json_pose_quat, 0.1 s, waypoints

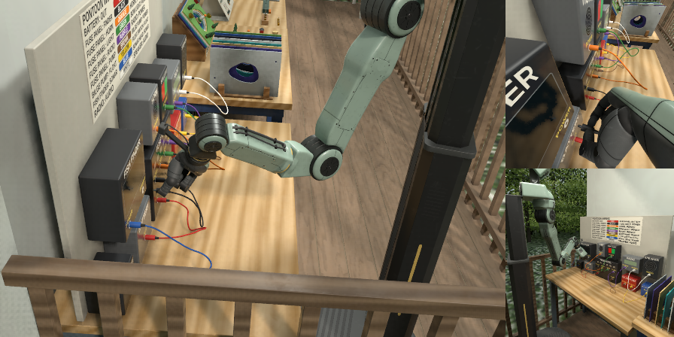R 553 294 186, 42 39 -82, 20 -92 -34, 0, tips 24 41 128, 25 68 131, 8 53 76, -13 51 67. Base. Camera 80 1264 964, 20 -82 -54, -96 -28 6
{"arm": {"position": [0.553, 0.294, 0.186], "rotation": [0.192, -0.952, -0.056, -0.232], "gripper": 0.000, "thumb": [0.024, 0.041, 0.128], "index": [0.025, 0.068, 0.131], "middle": [0.008, 0.053, 0.076], "ring": [-0.013, 0.051, 0.067]}, "base": [0.000, 0.000, 0.000]}

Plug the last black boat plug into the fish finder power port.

{"arm": {"position": [0.566, 0.300, 0.188], "rotation": [0.193, -0.959, -0.066, -0.195], "thumb": [0.025, 0.046, 0.127], "index": [0.026, 0.063, 0.129], "middle": [0.008, 0.054, 0.076], "ring": [-0.013, 0.052, 0.067]}}
